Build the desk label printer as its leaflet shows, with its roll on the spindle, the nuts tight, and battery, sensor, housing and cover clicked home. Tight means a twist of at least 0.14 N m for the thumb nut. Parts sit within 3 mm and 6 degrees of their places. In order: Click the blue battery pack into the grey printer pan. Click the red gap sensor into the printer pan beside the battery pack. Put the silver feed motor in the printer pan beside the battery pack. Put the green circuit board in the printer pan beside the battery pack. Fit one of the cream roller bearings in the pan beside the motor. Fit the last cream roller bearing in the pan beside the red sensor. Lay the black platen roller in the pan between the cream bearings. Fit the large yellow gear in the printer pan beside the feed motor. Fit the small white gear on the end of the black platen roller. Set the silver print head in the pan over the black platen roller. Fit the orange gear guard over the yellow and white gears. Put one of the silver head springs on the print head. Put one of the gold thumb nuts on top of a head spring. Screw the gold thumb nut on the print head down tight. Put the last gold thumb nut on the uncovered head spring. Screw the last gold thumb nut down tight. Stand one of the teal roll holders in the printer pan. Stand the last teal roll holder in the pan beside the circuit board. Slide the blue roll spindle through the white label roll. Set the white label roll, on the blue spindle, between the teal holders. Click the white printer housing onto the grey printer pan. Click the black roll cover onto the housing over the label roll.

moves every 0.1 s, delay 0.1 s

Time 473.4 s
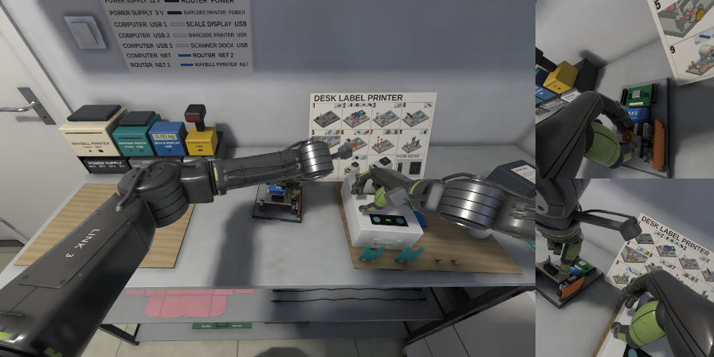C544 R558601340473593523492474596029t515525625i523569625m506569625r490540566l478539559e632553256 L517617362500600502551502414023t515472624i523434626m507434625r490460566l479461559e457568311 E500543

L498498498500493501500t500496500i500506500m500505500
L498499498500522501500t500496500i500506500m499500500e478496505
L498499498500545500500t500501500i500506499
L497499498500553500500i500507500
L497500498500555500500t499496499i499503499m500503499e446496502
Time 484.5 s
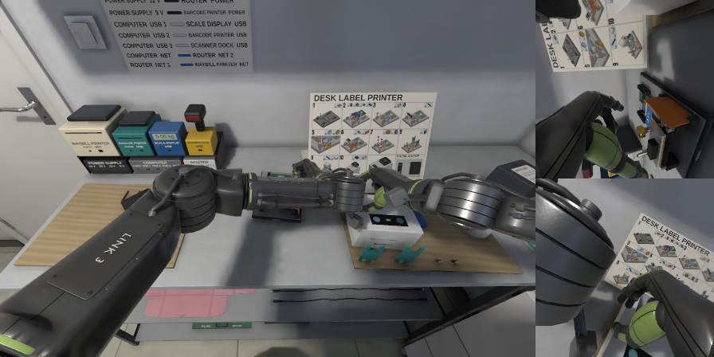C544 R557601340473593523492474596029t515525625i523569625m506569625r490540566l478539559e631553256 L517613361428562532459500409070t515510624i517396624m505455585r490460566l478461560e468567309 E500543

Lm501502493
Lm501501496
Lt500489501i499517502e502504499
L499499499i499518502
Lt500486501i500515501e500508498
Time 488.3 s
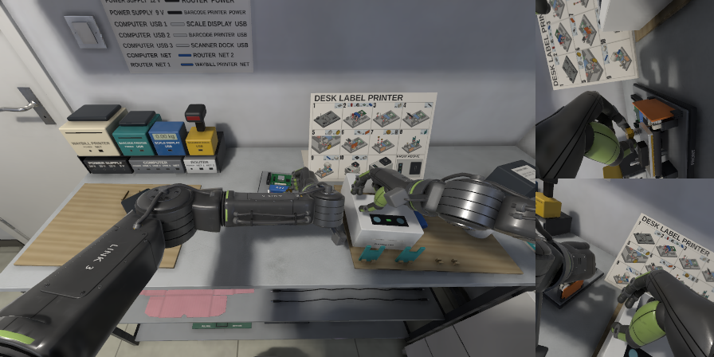C544 R558601339473593523492474596029t515525625i523569625m506569625r490540566l478539559e632553256 L517618361437562548439500421003t516467624i516441625m507457567r491460559l479460554e457578309 E500543

L500498497500510499500
L500498497500510500500
L501498497500509500500m500499498r499499499l500499499
L501498497500508500500
L500498497500508500500
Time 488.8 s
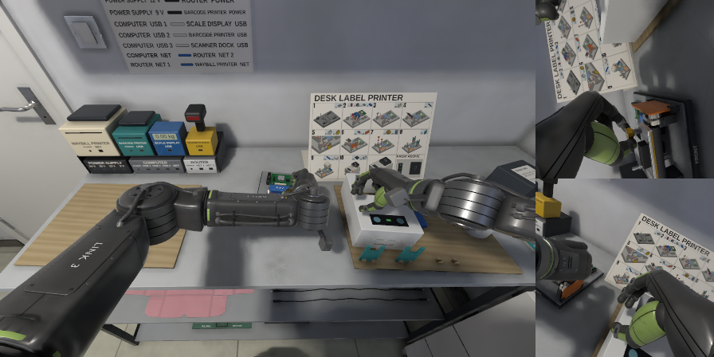C544 R558601339473593523492474596029t515525625i523569625m506569625r490540566l478539559e632553256 L517618361447562558426500433004t516467624i516441625m507456564r490459557l479459552e449577310 E500543

L501498497500507499500r500498499
hold
L501498497500502500500
hold
hold
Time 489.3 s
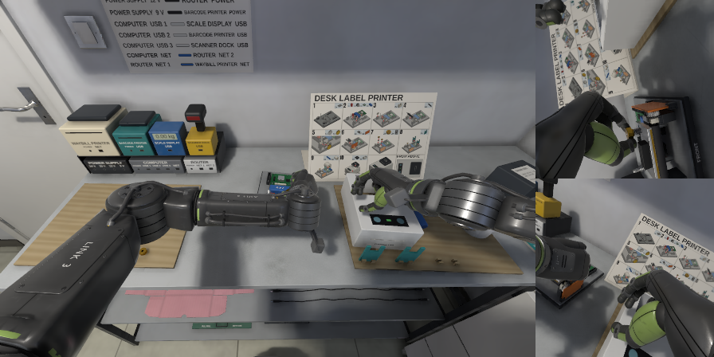C544 R558601339473593523492474596029t515525625i523569625m506569625r490540566l478539559e632553256 L517618361453562563420500440004t516467624i516441625m507455563r490457556l478458551e445577310 E500543

L501498497500504499500
L501498497500507499500
L500498497501508500500
L500498497501507500500
hold
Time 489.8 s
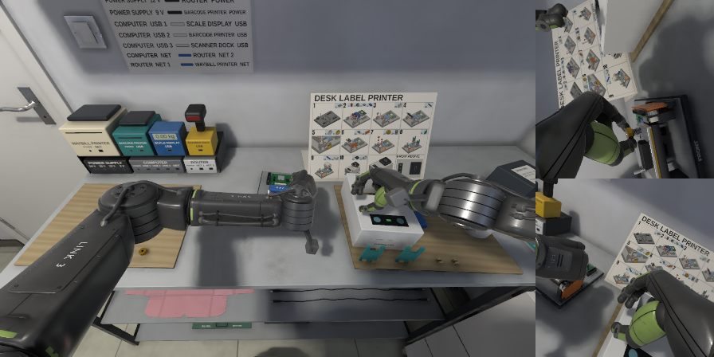C544 R558601339473593523492474596029t515525625i523569625m506569625r490540566l478539559e632553256 L517618361457562565417500445004t516467624i516441625m507455563r490457556l478458551e442577310 E500543

L501498497500502500500
hold
hold
L499499499500500500500
hold
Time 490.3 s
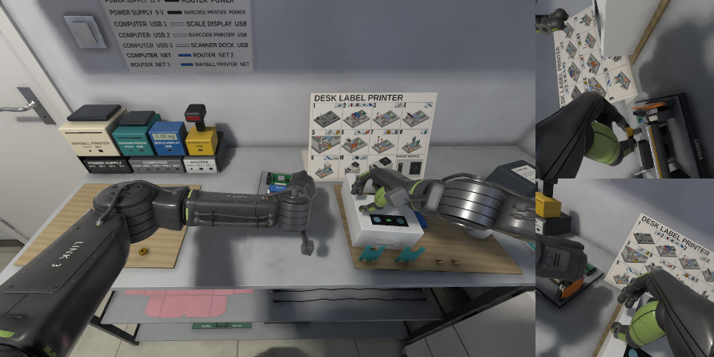C544 R558601339473593523492474596029t515525625i523569625m506569625r490540566l478539559e632553256 L517618361459561568414500449004t516467624i516441625m507455563r490457556l478458551e441576310 E500543

hold
hold
Li504519489
Lt507483492
Li504520489
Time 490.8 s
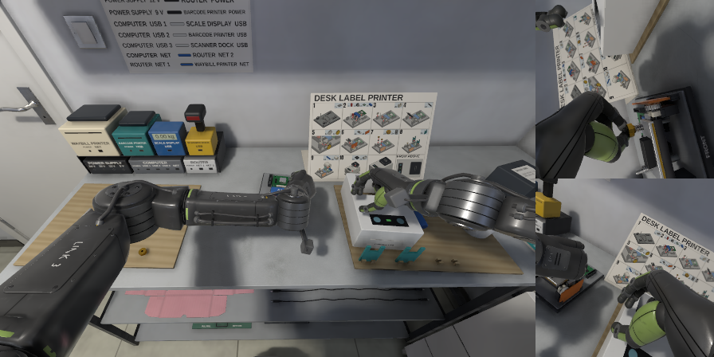C544 R558601339473593523492474596029t515525625i523569625m506569625r490540566l478539559e632553255 L516618361459561567414500448000t510454619i518451622m507455562r490457556l478458551e440576310 E500543

Lt508483492
Lt508488495i503516492m500500502r500501501l500500501
Lt507503501i500500499m500502504r500501502l501502503
Lt506518505i498485503m499501506r500503506l501503505
Lt506520505i498482503m499500509r500502506l500501504
Ll500501503
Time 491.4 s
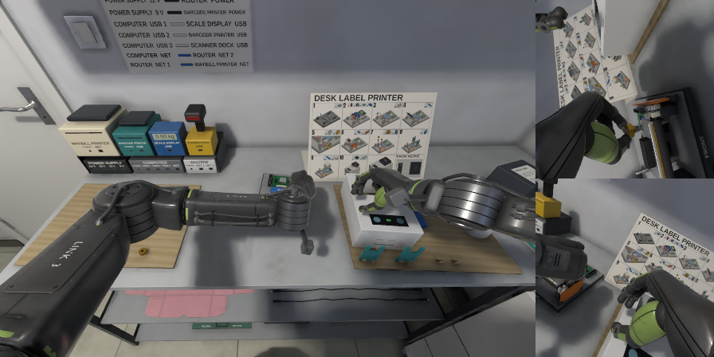C544 R558601339473593523492474596029t515525625i523569625m506569625r490540566l478539559e632553256 L517618361459561567414500448000t513463622i517443624m506457568r490459560l479461555e440576310 E500543

Lt501509501m500500505l500500502
Lt500503500m500500502r500500502
Lr500500502l501500502
Lr500500502
L499498499r500500502l500500502
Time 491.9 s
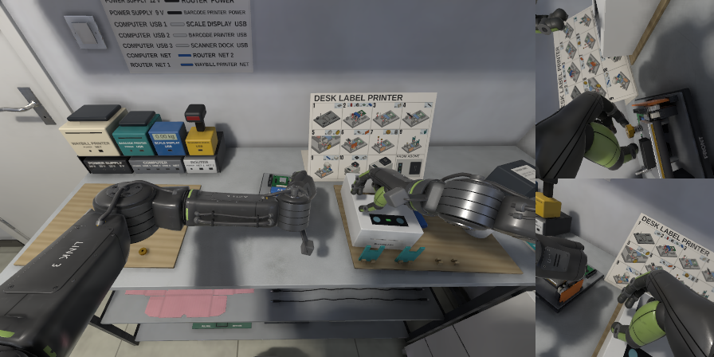C544 R558601340473593523492474596029t515525625i523569625m506569625r490540566l478539559e632553256 L517619361459562567414500449016t515475624i516432626m506456574r490460564l478461558e440577310 E500543

hold
Ll500500501
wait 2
L502499494
L505499489500500499500
L505499490500494499500
L503499495500487500500
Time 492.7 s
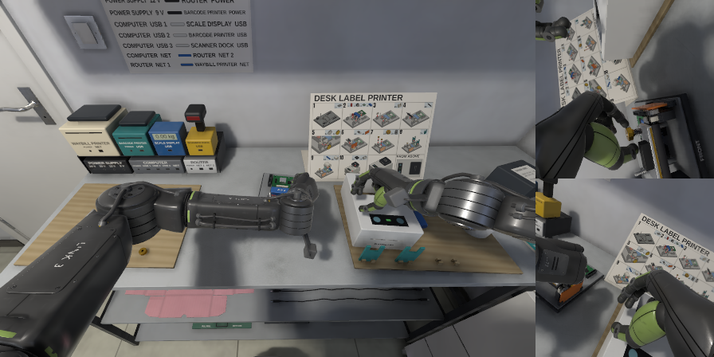C544 R558601340473593523492474596029t515525625i523569625m506569625r490540566l478539559e632553256 L518618359460562567414500449016t515475624i516432626m506456574r490460566l479461560e441577310 E500543

L502499499499483500500
L501499500499482500500
L501499500500481500500
L501499501500481501500
L501499501500482501500
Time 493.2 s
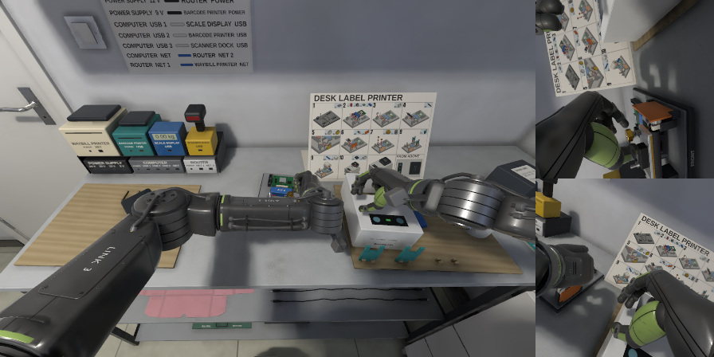C544 R558601340473593523492474596029t515525625i523569625m506569625r490540566l478539559e632553256 L519618358439562549437500423016t515475624i516432626m506456574r490460566l479461560e455580309 E500543

L500499500500484500500
L500499500500491500500
hold
L499499499501500500500
hold
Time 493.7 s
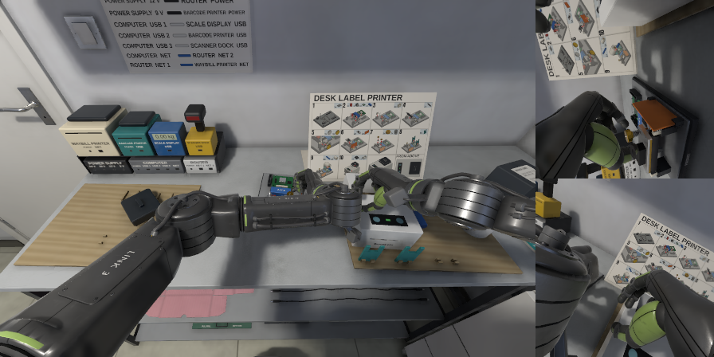C544 R557601340473593523492474596029t515525625i523569625m506569625r490540566l478539559e631553256 L519618358431562537452499412016t515475624i516432626m506456574r490460566l479461560e465580306 E500543

hold
L499498500
L498497500t501495500i500506500e501495502
L498497500t500495500
Li500506500
